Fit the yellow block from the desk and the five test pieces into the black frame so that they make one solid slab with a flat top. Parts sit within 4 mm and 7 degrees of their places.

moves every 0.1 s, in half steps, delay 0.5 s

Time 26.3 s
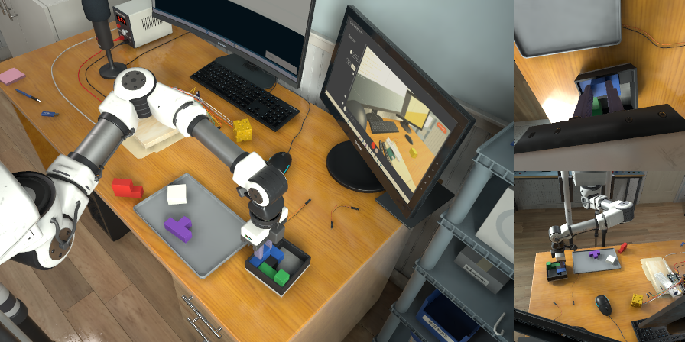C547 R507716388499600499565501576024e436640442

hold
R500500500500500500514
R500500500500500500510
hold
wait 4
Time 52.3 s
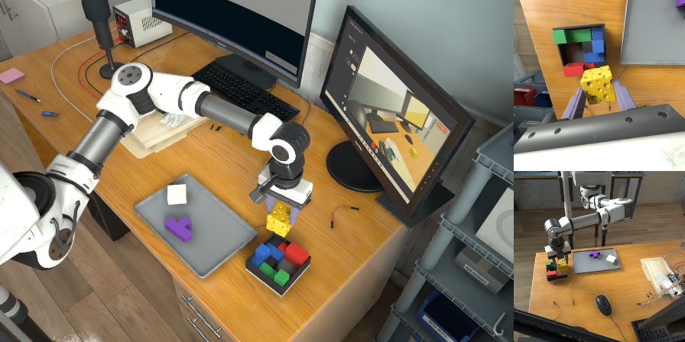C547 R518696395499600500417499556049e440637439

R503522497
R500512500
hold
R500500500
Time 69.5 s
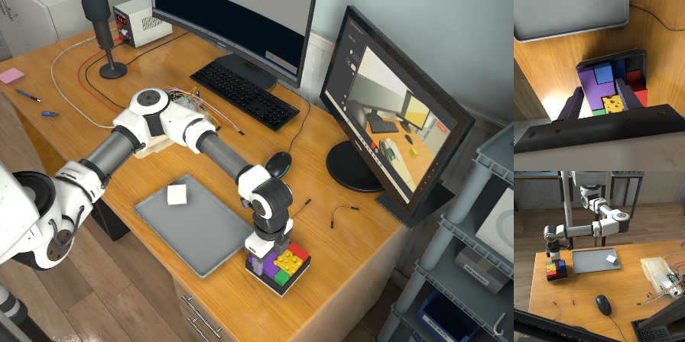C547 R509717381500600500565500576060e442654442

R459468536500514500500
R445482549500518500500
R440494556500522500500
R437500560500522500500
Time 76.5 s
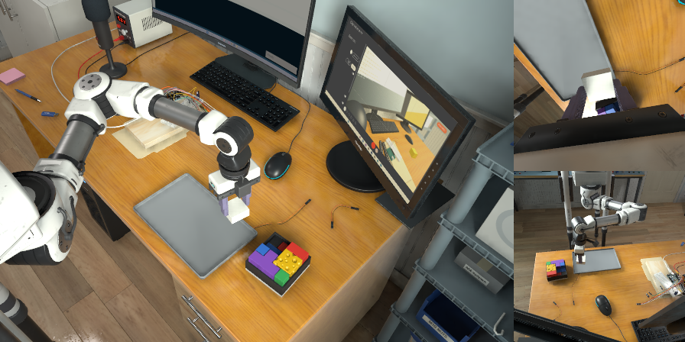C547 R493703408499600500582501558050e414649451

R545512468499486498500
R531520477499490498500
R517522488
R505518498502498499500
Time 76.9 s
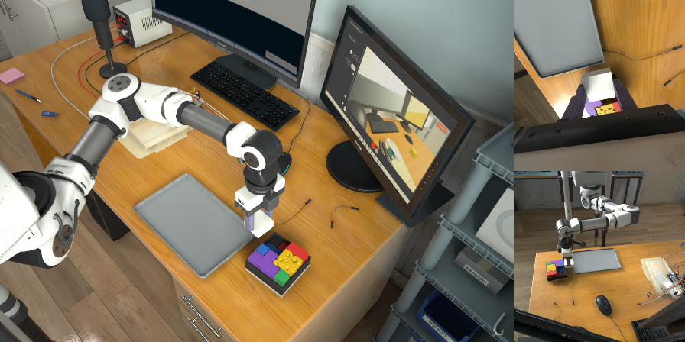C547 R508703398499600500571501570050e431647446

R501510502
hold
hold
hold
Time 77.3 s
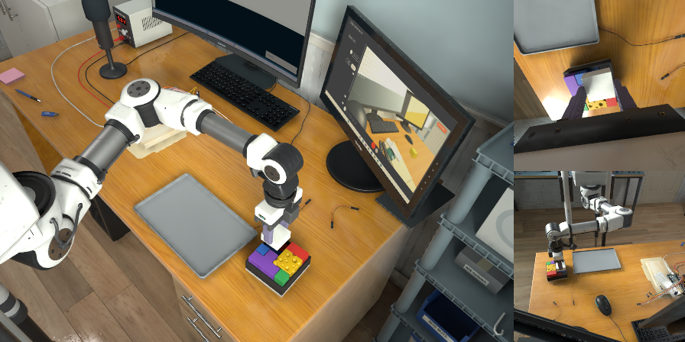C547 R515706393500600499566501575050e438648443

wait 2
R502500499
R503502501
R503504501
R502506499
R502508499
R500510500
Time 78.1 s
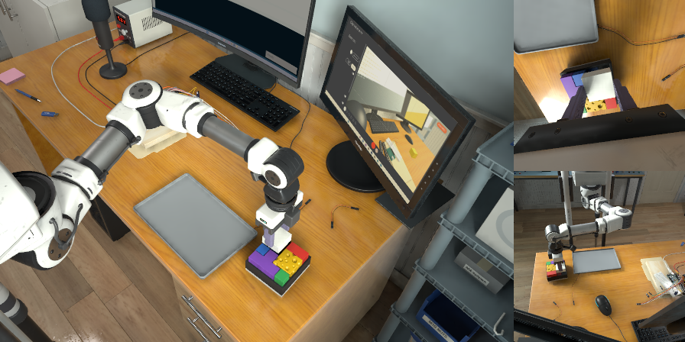C547 R515708393500600500565500576050e439649442

R500510500
R500510500
R500510500
R500510500
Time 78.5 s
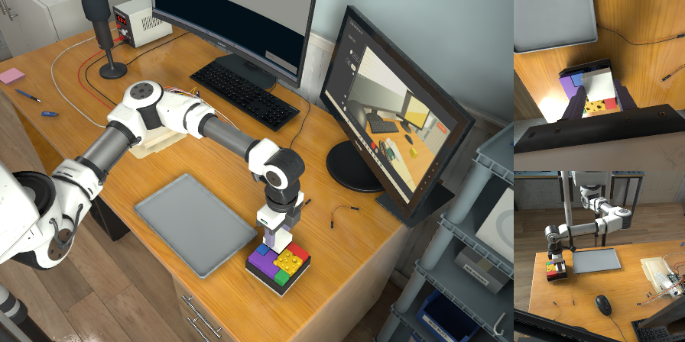C547 R516709393500600500565500576050e440649442

R500510500
R500508500
R500506500
R500504500
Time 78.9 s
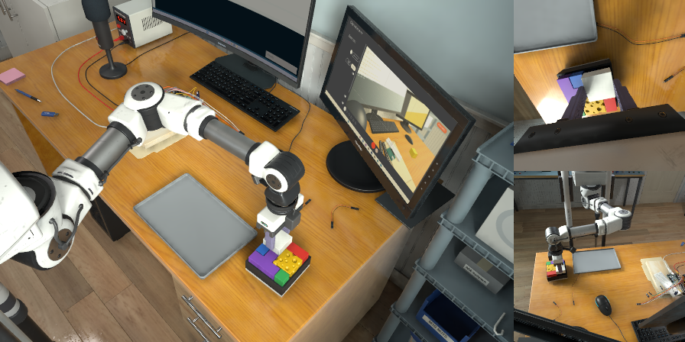C547 R516711393500600500565500576050e440651442

R500504500
hold
hold
hold
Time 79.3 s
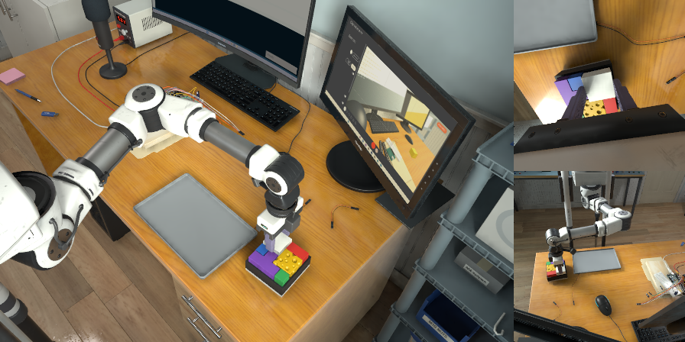C547 R516713393500600500565500576050e440651443

hold
hold
hold
R500500500500500500514
R500500500500500500511
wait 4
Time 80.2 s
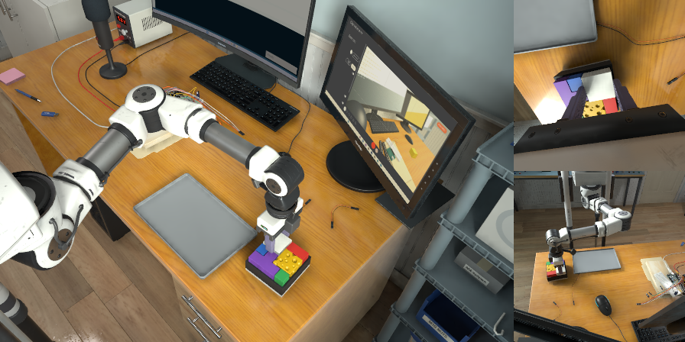C547 R516714393500600500565500576050e440652443

hold
hold
hold
hold
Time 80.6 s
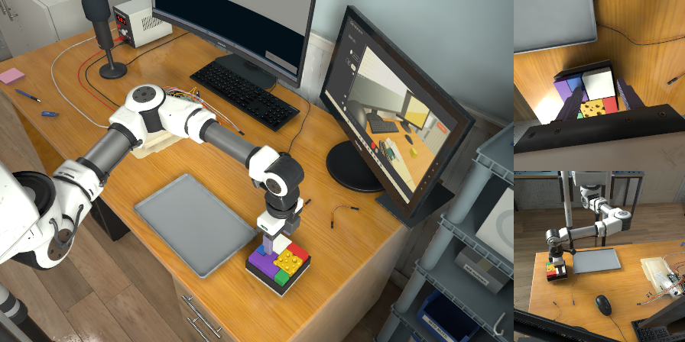C547 R516714393500600500565500576060e440652443

R500492500500500500540
R499480503500500500540
R498466501500500500540
R497454499500502500540
R487448501500510500540
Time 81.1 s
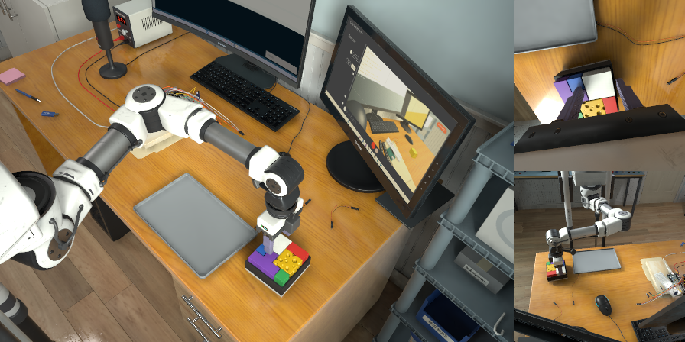C547 R516714393500600500565500576061e440652443

R476448505500520500538
R467460509500526500500
R460474509498532501500
R456484509501534502500
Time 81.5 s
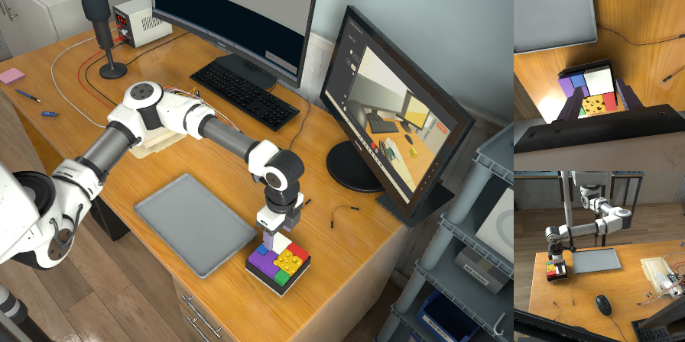C547 R515708393500600500565500576065e439650442

R455488507501534502500
R457486507500534500500
R458486508500534500500
R458486508500532500500e466510511
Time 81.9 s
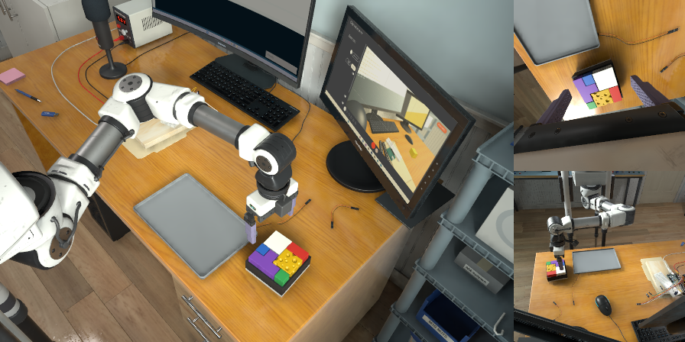C547 R508698395500600500579500562110e433645444

R455486507498532501500
R455486507499534503500
R458486508501534502500
R458488508500534500500
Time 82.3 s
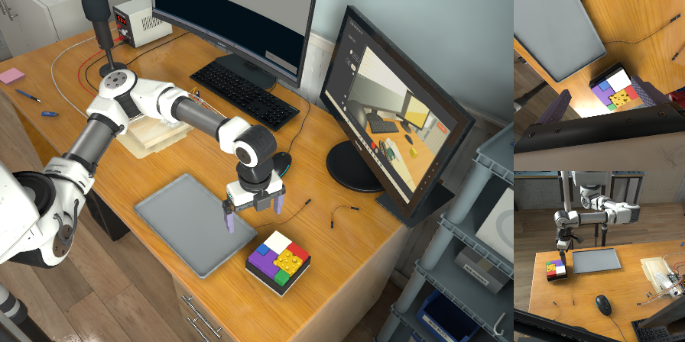C547 R500695396501600500591499542110e426645447

R458488508500534500500e456490505
R457486507500532500500e452472500
R457484507501532502500e454480501
R458486508501532502500e461498502
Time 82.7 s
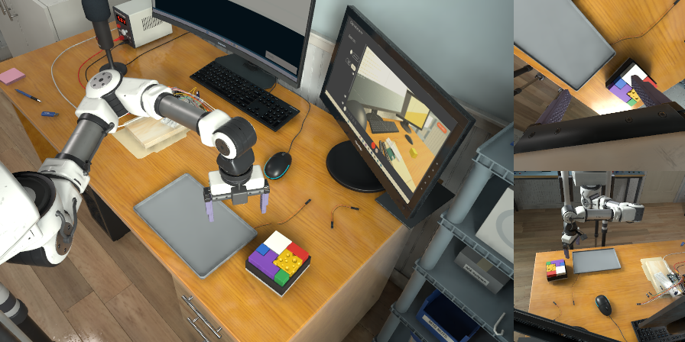C547 R489692398500600500599500514110e416647450

R462488509500530500500e459496501
R468488506498526501500e458476495
R476490505498520501500
R483494506501514502500
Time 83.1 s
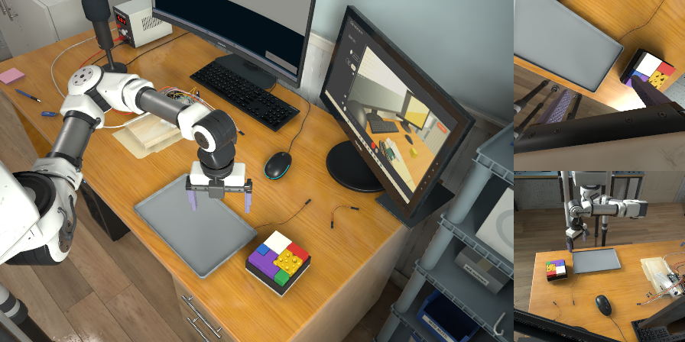C547 R479689400500600500599500489110e406644450

R488496503501510502500
R494498501500504500500
hold
hold
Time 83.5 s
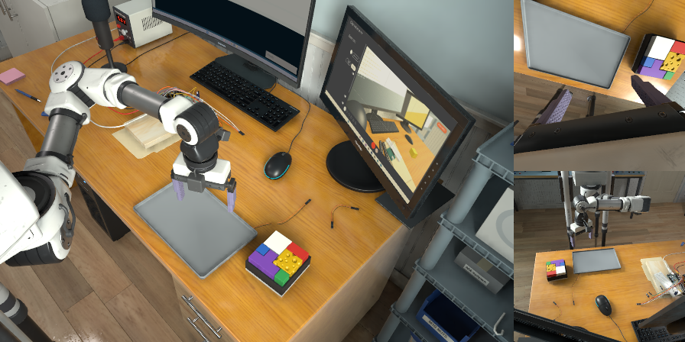C547 R473686401500600500596500471110e399642450

hold
hold
hold
hold
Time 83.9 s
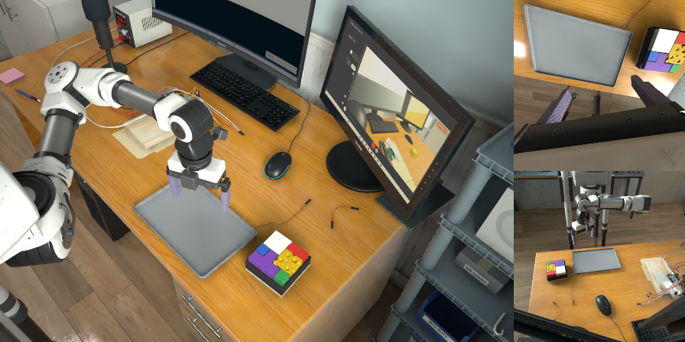C547 R471686402500600500594500465110e396642450

hold
hold
hold
hold
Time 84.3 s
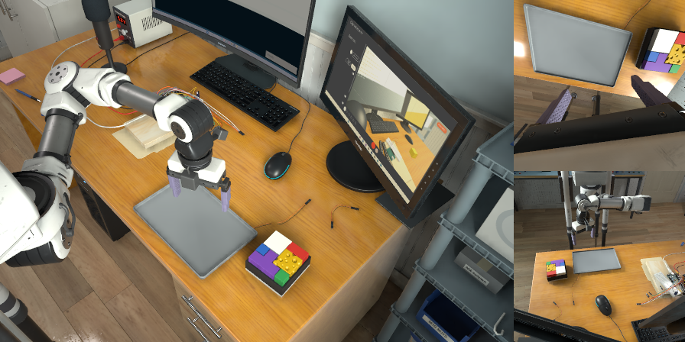C547 R471686402500600500594500465110e396642450

hold
hold
hold
hold
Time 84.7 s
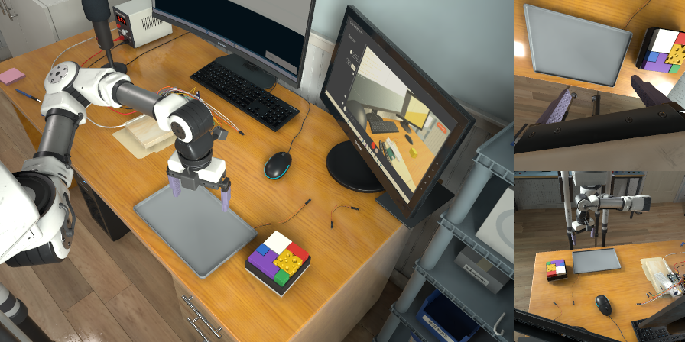C547 R471686402500600500594500465110e396642450

done
